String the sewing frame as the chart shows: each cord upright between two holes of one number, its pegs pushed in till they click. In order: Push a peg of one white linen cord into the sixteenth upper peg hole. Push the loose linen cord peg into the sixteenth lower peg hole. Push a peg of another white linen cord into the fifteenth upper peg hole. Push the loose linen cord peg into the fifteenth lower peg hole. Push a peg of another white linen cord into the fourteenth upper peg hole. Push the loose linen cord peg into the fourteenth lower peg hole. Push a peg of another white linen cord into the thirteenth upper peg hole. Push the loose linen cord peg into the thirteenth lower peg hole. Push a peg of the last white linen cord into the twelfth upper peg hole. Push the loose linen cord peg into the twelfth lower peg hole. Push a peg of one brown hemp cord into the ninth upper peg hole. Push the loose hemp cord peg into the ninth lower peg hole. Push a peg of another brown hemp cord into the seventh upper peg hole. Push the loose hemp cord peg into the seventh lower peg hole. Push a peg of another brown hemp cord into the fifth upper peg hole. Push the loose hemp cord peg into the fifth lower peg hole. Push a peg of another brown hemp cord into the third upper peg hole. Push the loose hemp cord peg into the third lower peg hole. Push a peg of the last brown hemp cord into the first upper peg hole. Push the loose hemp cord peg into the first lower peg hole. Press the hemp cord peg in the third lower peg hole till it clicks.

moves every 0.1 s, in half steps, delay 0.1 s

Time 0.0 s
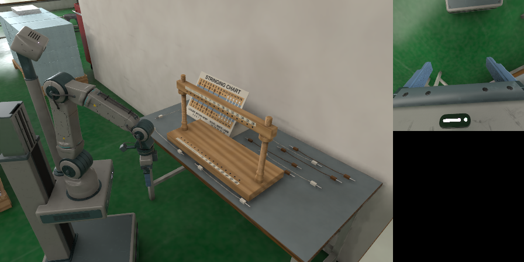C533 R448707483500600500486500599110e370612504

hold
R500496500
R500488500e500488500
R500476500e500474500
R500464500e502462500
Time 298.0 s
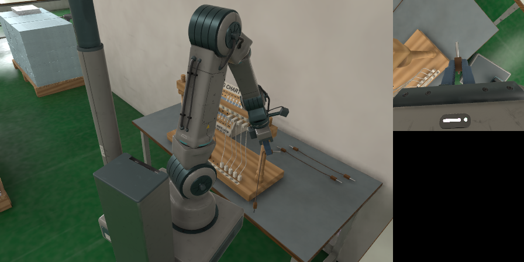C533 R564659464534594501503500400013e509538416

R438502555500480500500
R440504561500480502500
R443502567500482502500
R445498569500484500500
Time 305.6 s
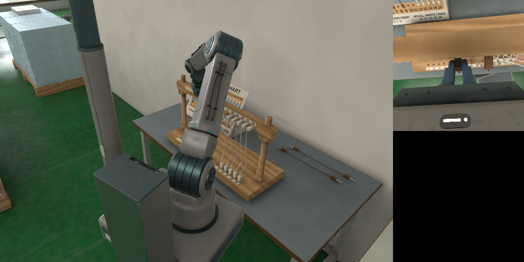C533 R513661558526594521564500423013e520566469

R500498500500500500515
R500498500500498500507
R498498498
R495496494500500500500
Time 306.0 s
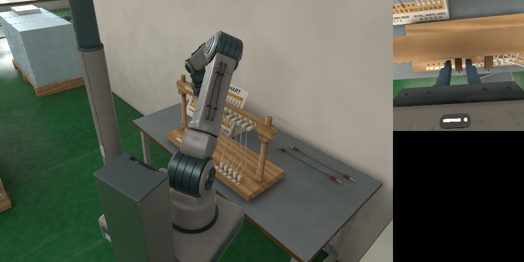C533 R513660558526594522565500424020e521566469

R489492491
R482490486
R475496479502500498500
R469504473
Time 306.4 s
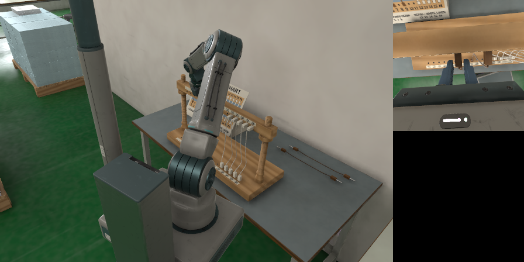C533 R511659556526594522565500424020e520565468

R462514468504500496500
R460524468505500493500
R462540470507500491500
R469552475507500491500
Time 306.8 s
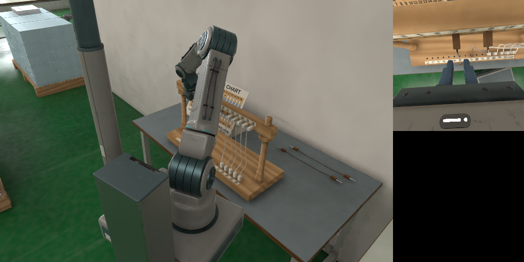C533 R502663549529592525565500424020e512561466

R476562481507500491500
R482566484509500491500e473520527
R486570485509500489500
R489572487509500489500
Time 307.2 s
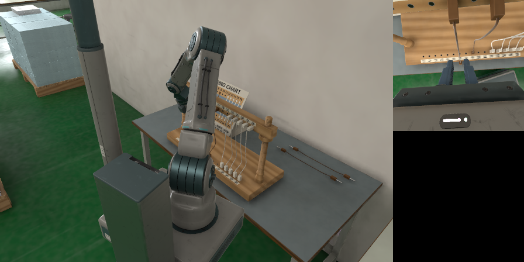C533 R498676545536588530565500424020e506564471

R487572491511500487500
R487572493511500487500
R491572495511500487500
R494570497512500485500
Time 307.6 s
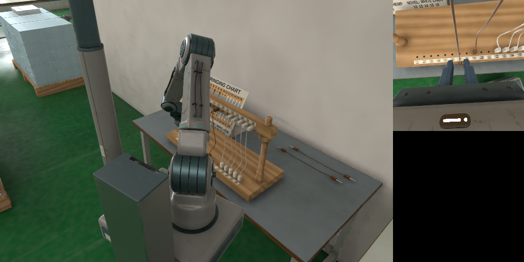C533 R495691543544582536564500424020e497573480

R493570495514500484500
R493570493514500484500
R495566492514500482500
R495562494516500480500e458574535
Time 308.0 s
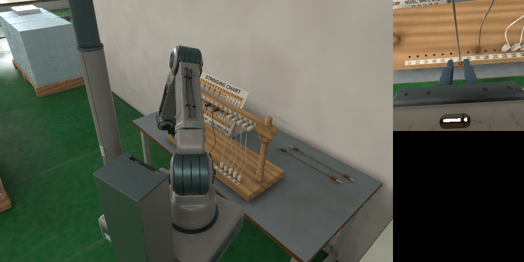C533 R494704542551574543564500423020e489582486

R495558494516500480500
R498556496516500480500
R498550498516500480500
R496542498514500482500
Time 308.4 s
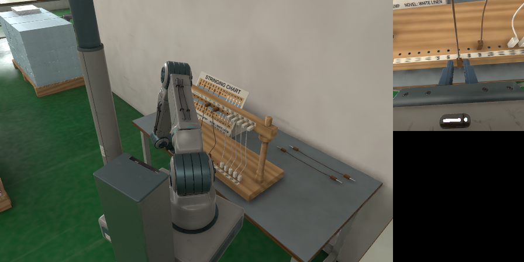C533 R493717542561561551564499423020e480598492

R498530498511500489500
R498520498505500493500
hold
hold
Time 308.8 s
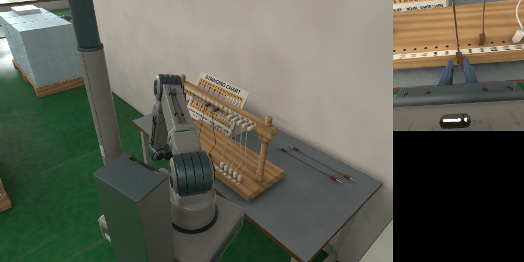C533 R493724541566551555564499423020e473610494

R502500498502500500500
hold
R500500500
R500498502500500500504
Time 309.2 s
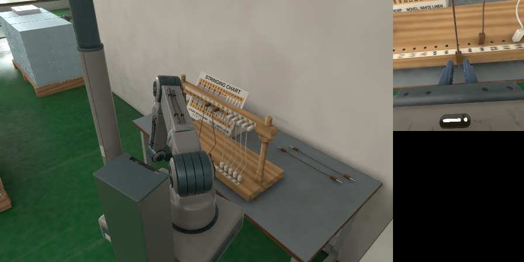C533 R493724541566550555564500423020e473610494

R502500502
R504502504
R509506505
R513508509
